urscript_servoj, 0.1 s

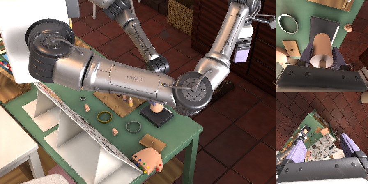R joints 75 21 -56 84 71 -115 54, 590 -122 560, 0 0 -100, 0 -100 0, 94. L joints 41 31 -89 89 46 -68 13, 398 139 112, 0 0 -100, 81 59 0, 49. Torso joints 623. Camera 157 -1083 1350, 9 71 -69, 99 -14 -2
servoj([1.3025, 0.3701, -0.9811, 1.4609, 1.2371, -2.0117, 0.9401]) # right
rq_move(0) # right
servoj([0.7211, 0.5400, -1.5495, 1.5604, 0.8055, -1.1819, 0.2277]) # left
rq_move(121) # left
set_torso([0.623])

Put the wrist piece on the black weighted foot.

servoj([0.7196, 0.5364, -1.5492, 1.5513, 0.8051, -1.1778, 0.2242]) # left
rq_move(148) # left
